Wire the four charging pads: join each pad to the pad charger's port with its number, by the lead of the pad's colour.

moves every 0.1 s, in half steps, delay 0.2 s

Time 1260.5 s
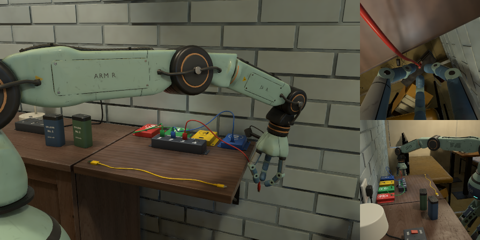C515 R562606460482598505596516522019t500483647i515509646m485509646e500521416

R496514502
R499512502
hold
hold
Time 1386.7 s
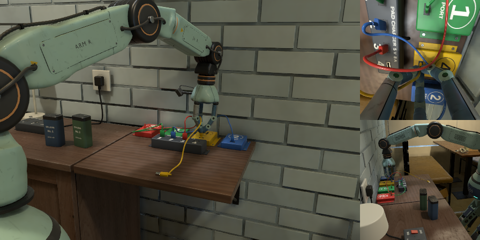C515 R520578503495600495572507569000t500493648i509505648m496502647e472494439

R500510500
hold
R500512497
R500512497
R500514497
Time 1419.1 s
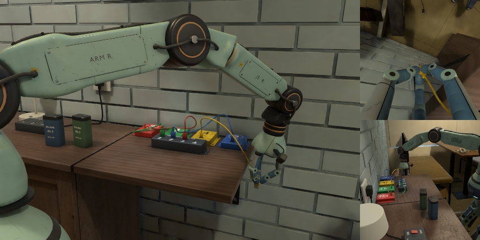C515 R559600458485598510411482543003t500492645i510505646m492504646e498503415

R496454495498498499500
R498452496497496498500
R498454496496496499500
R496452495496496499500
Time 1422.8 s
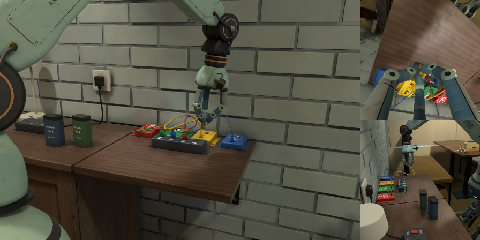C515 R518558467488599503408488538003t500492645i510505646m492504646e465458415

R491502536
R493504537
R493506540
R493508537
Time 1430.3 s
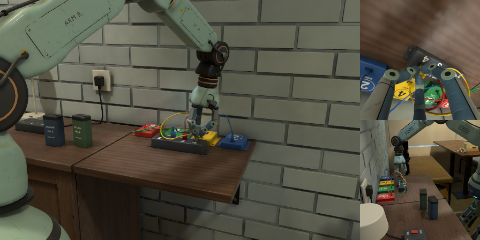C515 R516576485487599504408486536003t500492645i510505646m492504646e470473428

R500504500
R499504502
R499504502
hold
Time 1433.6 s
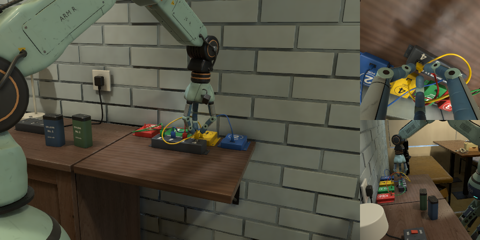C515 R514573485497600501407497537021t500482646i515509647m484509647e465468427

hold
hold
hold
hold
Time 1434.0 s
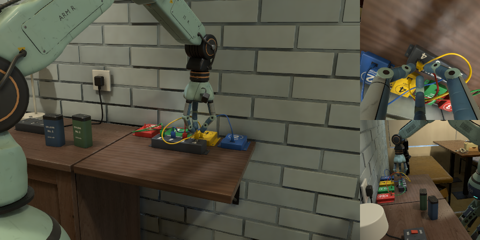C515 R514572485498600501407497537021t500482646i515509647m484509647e465468427

hold
R500500497
hold
R501500498
R501502498
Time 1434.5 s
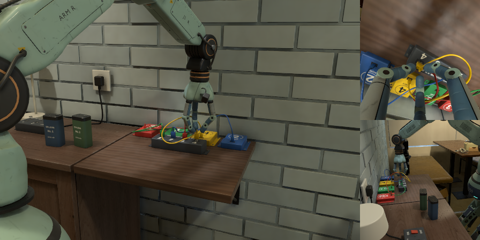C515 R514572485498600501407497537021t500482646i515509647m484509647e465468427

hold
hold
hold
Rt500505500i496497500m505497500
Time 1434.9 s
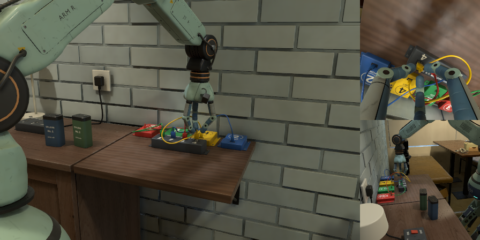C515 R514573485498600501407497537021t500482646i515509647m484509647e465468427

hold
Ri495497500m505497500
Rt500505500i495497500m505497499
Ri495498500m505497500
Rt500505500i495497500m505497500
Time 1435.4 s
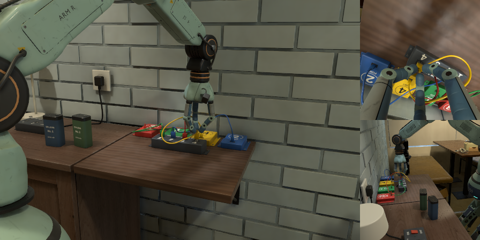C515 R514573485498600501407497537009t500487646i511506647m489506647e465468427

Rt500505500i495497500m505497500
Rt500505500m504498499
Rt500502500i497499499m503499499
Rt500506497i491495495m509495495
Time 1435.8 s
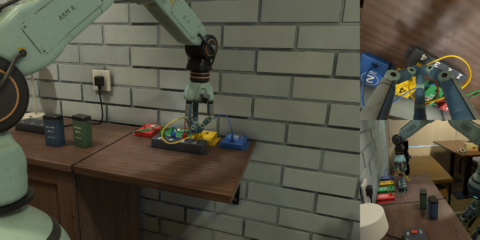C515 R514573485498600501407497537000t500492647i507504648m493504648e465468427

Rt500511494i485491490m515491491
Rt500516491i479488485m521487485
Rt500516491i479488485m521488485
Ri479488485m521488485
Rt500515491
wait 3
R502502501
hold
R500502500
R500504500
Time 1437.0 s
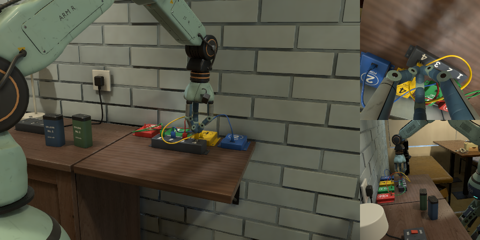C515 R514573485498600501407497537000t500494647i505503647m495503647e465468427

hold
R500506500
hold
hold
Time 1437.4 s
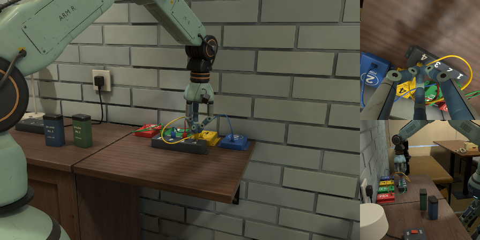C515 R514573485498600501407497537000t500494647i505503647m495503647e465468427

R500506500
R500508500
R498510499
hold
R500510500
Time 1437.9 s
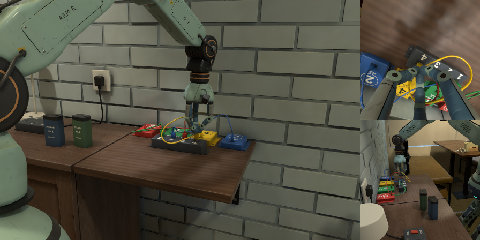C515 R514573485498600502407497537000t500494647i505503647m495503647e465468427

R500512500
R500514500
hold
R503514500
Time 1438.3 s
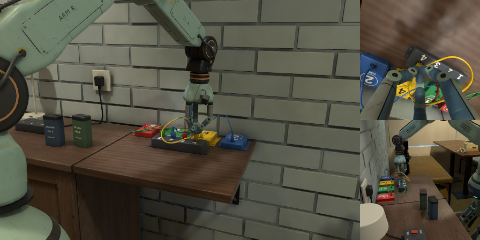C515 R514574485498600502407497537000t500494647i505503647m495503647e465468427

hold
R500514500
R500512500
hold
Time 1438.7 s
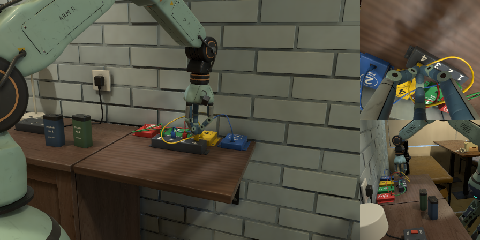C515 R514574485497600502407497537000t500494647i505503647m495503647e465469428

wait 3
R500510500
R500512500
hold
R500512500
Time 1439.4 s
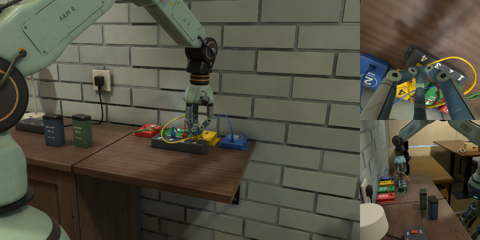C515 R514574485498600502407497537000t500494647i505503647m495503647e465469428

hold
R500514500
hold
R500516500
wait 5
R502518501
hold
hold
R500514500
R500512500
R502508501
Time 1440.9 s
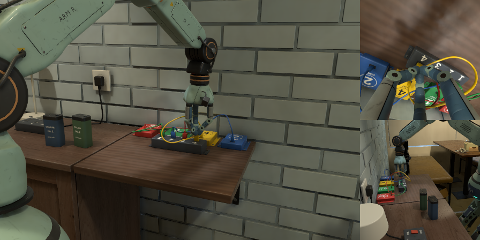C515 R514575485498600502407497537000t500493647i505503647m495503647e465469428

R502504501
R500500500
R500496500
hold
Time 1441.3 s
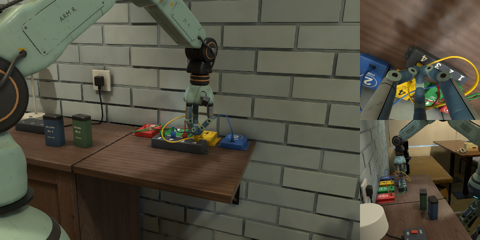C515 R514575485497600501407497537000t500493647i505503647m495503647e465469428

hold
hold
R499492502t500513492i482490487m518490487
R497480500t500502497i494497494m506497494
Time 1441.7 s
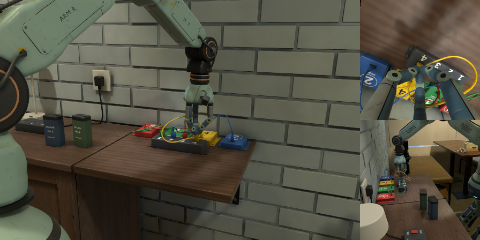C515 R514574485498600501407497537000t500493647i505503647m495503647e465469428

R500468500t500490499i507504498m493504498
R503460500t500487500i512507500m488507500
R502456501
R500454500
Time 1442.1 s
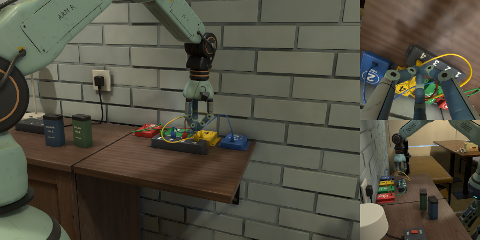C515 R514569485498600501407497537004t500489645i508504645m492504645e464466426

R498458499
R498462499
R500472500
R500480500
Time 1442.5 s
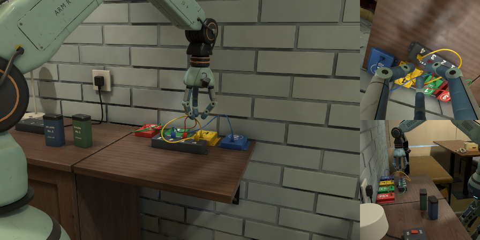C515 R514559485498600502407497537024t500480646i517510647m483510647e462463424

hold
R500498500
hold
hold
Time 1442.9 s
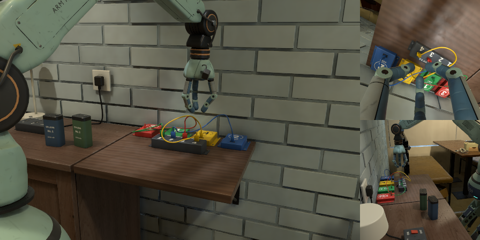C515 R514556485498600501407497537025t500480646i518510647m482510647e462462423

R499494502t500488501i510506500m490506500
R496488502t500476501i520512500m480512500
R493482503t500467500i529517500m471517500
R492480504t500464499i533519499m467519499
R492478504i524514499m476514499
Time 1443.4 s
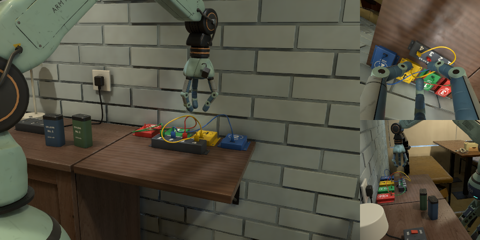C515 R513554485498600501407497537054t500464648i530517647m470517647e461461423

R493480503
R494484501
R496490502
R497494500
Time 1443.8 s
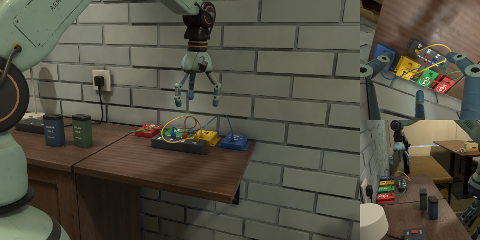C515 R512549486498600501407497537116t500434647i557533647m443533647e459459422

hold
hold
hold
R496502502500508500500t500513500i489494500m511494500
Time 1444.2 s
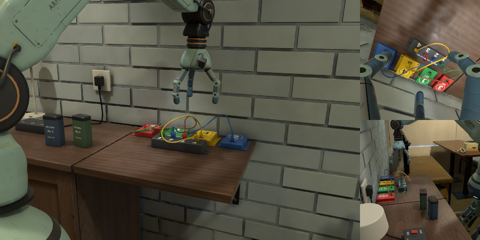C515 R511548486498600501407497537118t500433646i558533647m442533646e459459422

R493502503500516500500
R488502503500524500500t500511500i490494500m511494500
R484500505498532499500i490494500m511494500
R481502509498536499500t500502500i490494500m511494500
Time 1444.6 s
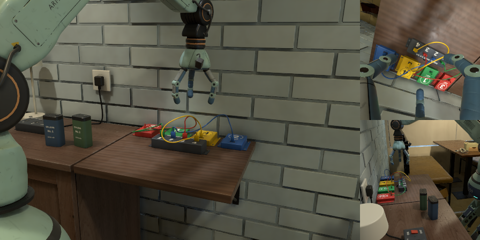C515 R510548487498600502412497547095t500445647i548528647m452528646e458459422

R481504509500534500500t500503500i490494500m510494500
R483504507500534500500t500507500i490494500m510494500
R484504505500536500500t500509500i490494500m510494500
R484506505498536499500t500512500i490494500m510494500
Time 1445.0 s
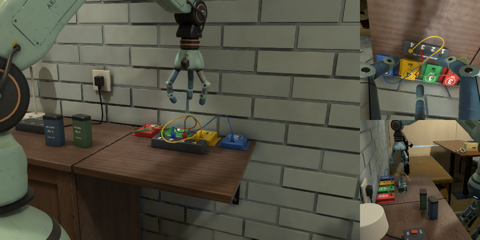C515 R506549488499600501427498569074t500449647i537521647m464521647e456458422

R484506508498534499500t500512500i489494500m510494500
R484506508500534500500t500512500i489494500m510494500
R485508507500534500500t500512500i489494500m510494500
R485508507500534500500t500512500i489494500m511494500
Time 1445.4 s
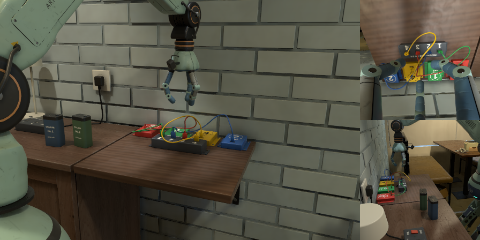C515 R502550490500600501448499586046t500464647i525514647m475514647e455458423

R485510507500534500500t500512500i495497500m505497500
R486510505498534499500t500512500i495497500m505497500
R486512505498534499500t500502499i496498498m504498498
R485520507500536500500t500505497i489493495m511494495
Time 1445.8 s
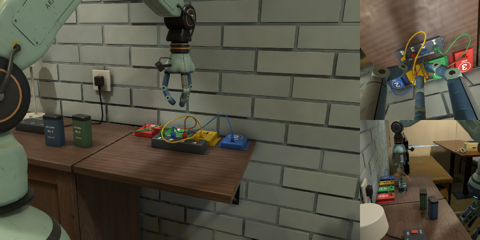C515 R499552491500600500472500596023t500479647i516509647m484509647e453458424

R485526507500534500500t500503499i497498499m503498499
R488530503500532500500t500509498i493496497m507496497
R492532501502526501500t500512496i489494494m511494494
R497532500502514501500t500500501i504502502m496502502
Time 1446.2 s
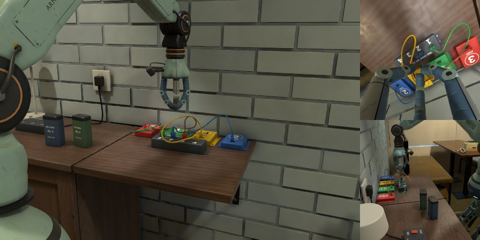C515 R496558492501600500499500600009t500484645i509505644m491505644e453459426

R500534500t500498501i501501501m499500501
R501534498t500495504i507505504m493505504
R501532498t500498502
R500528500
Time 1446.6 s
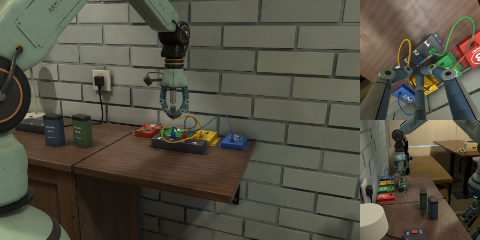C515 R496565492500600500505500600008t500486645i509505645m491505645e454461428

R500520500
R500510500
hold
hold
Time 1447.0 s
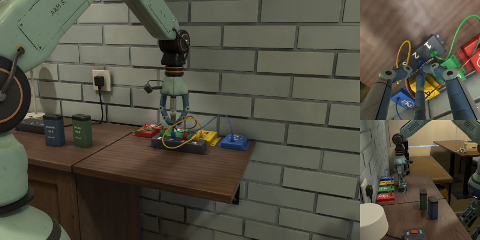C515 R496570492500600500505500600015t500485647i513508647m487508647e455463429

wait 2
R500502500
R499506502
R499510502
R500512500
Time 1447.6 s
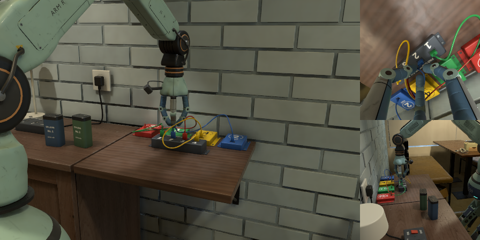C515 R495570492500600501505499600015t500485647i513508647m487508647e455463429

R500512500
R500512500
R500510500
R500506500
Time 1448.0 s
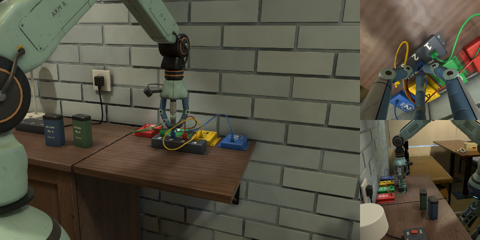C515 R495573493500600501505499600015t500485647i513508647m487508647e455465430

hold
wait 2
Rt500505500i495497500m505497500
hold
Rt500505500i495497500
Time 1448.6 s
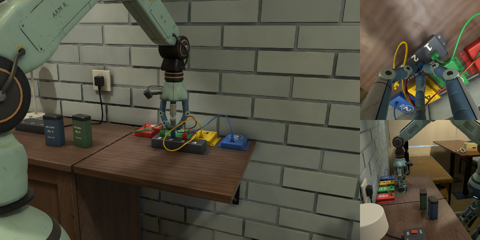C515 R495574492500600501505499600014t500485647i513507647m487507647e455465430

Rt500506500i495497500m505497500
Rt500506500i494497500m505497500
Rt500506499i494496499
R500502500t500507499i493496498m506496499
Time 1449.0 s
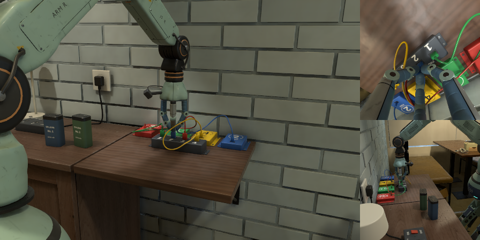C515 R495573493500600501505499600002t500491648i508505648m493504647e455465430

Rt500504498i494497497m504497498
Rt500510495i487492492m511493493
Rt500517491i479488486m519489487
Rt500520489i475486483m523487484
Ri475486483
hold
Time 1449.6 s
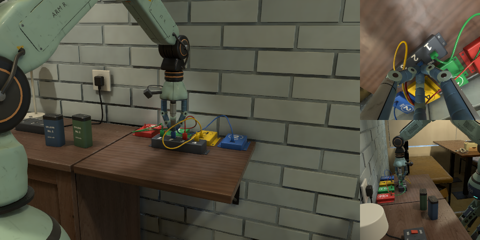C515 R495573493500600501505499600000t500492648i508504649m494504648e455465430

hold
hold
hold
R500506497
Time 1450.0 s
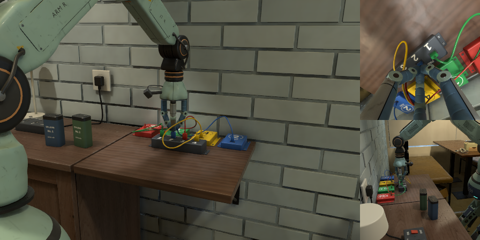C515 R495573493500600501505499600000t500493648i508503649m493504648e455465430

R501508498
R501510498
hold
R500510500
R500512500
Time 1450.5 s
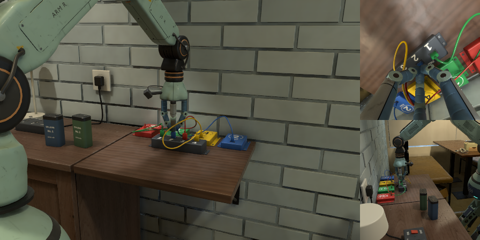C515 R495574493500600501505499600000t500493648i508503649m493504648e455465430

hold
R501512498
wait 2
R500512497
R500514497
hold
R500516497
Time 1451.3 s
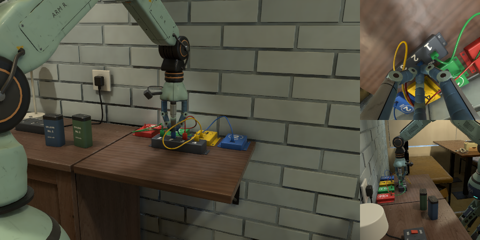C515 R495574492500600501505499600000t500493648i508503648m493504648e455465430

hold
R500516497
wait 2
R500512500
R500510500
R500508500
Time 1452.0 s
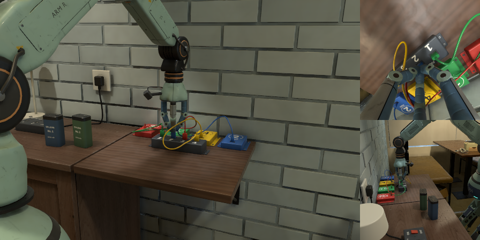C515 R495574492500600501505499600000t500493648i508503648m493504648e455465430

R500506500
hold
hold
R500506497t500516490i478489485m520489486
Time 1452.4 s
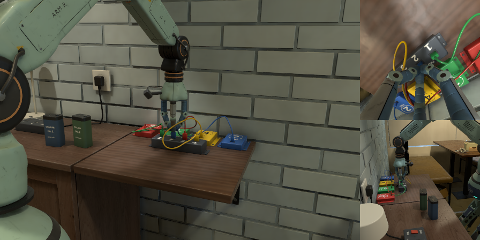C515 R495574493500600501505499600000t500493648i508503648m493503648e455465430

Rt500505495i489496492m509495493
Rt500493498i503503497m496503498
R498504499t500489499i507506498m492505499
R500500500t500488500i508506499m490506500
R500496500t500491501i507505500m493504501
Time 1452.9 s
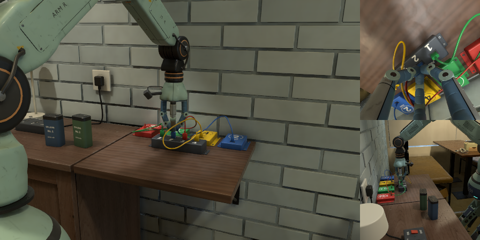C515 R495574492500600501505499600006t500489645i510505646m491505645e455465430

Rt500498501i503502501
hold
Rt500502500
hold
hold
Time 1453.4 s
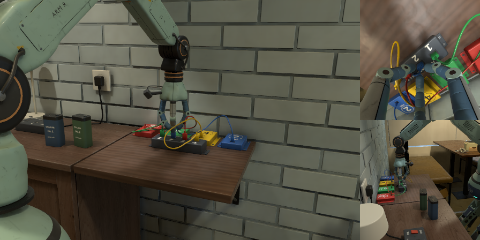C515 R495574492500600501505499600020t500482647i516509647m485509646e455465430

R500494500
R500484500
R500472500
R498464499
R500458500
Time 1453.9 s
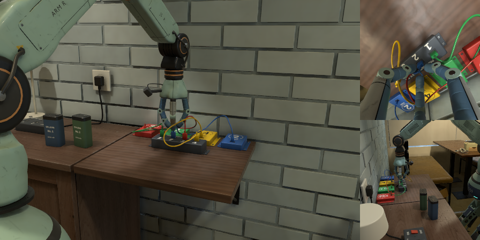C515 R495570492500600501505499600020t500482647i516509647m485509646e455463429

R500456500
R500456500
R500458500
R502462501
